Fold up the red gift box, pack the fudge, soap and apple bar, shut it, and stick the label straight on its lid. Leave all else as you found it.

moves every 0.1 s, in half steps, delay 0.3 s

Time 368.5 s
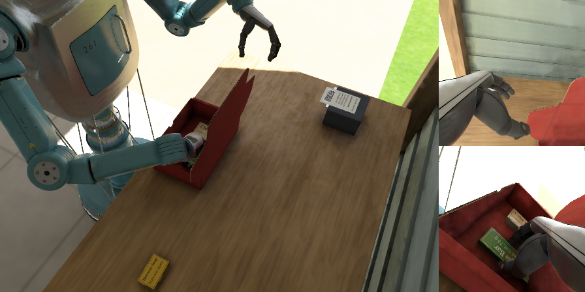C555 R478722394500600500546500589035t516521624i521571625m504571625e400675359 L527666447486567427402501520066t515494624i521413625m504412625e465684517

Rt500508498i500494499m500497499
Rt501500500i500499500m500499500
Rt500499500i500501500m500501500
Rt500499500i500502500m500502500
Rt500499500i500503500m500503500
R500500500t500498500i500503500m500503500
Rt500494500i500506500m500507500
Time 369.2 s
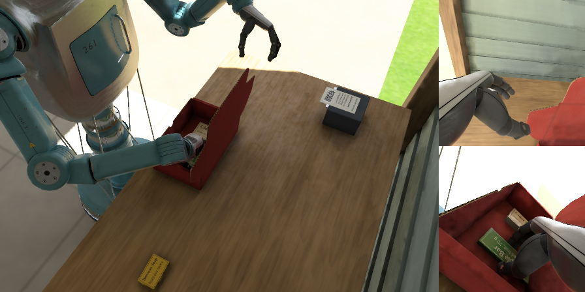C555 R478722394500600500546500589038t516519624i521572625m504572626e400675359 L527666448486567427402501520066t515494624i521413625m504412625e465684517

Rt499496500
Rm500504500
hold
hold
hold
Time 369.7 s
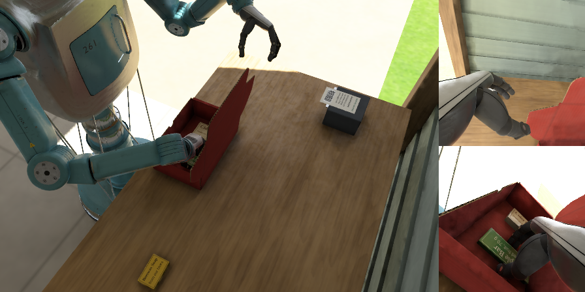C555 R478722394500600500546500589049t516515624i521578625m504579626e400675359 L527666448486567427402501520066t515494624i521413625m504412625e465684517

R500470500
R500442500
R500430500
R499430497498500499500
R497432492497500497500
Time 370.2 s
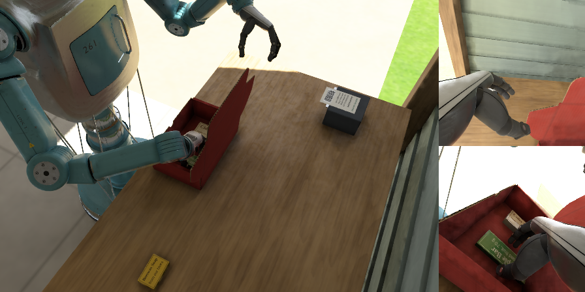C555 R478718394501600500546500589050t515514624i521579625m504580626e400675358 L527666447486567427402501520066t515494624i521413625m504412625e465684517

R496436489497500497500
R496462494499500497500
R499488497
R500500500
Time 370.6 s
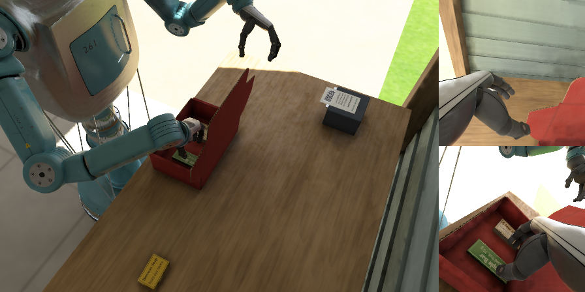C555 R478703393502600499546500589050t515514624i521579625m504580626e402671354 L527666448486567427402501520066t515494624i521413625m504412625e465684517

hold
R500498496t500498500i500502500m500502500
R489488471499498497500t500492500i500508500m500507500
R478478443498498495500t500487500i500513500m500513500
R473478430496498494500t500483500i500517500m500516500
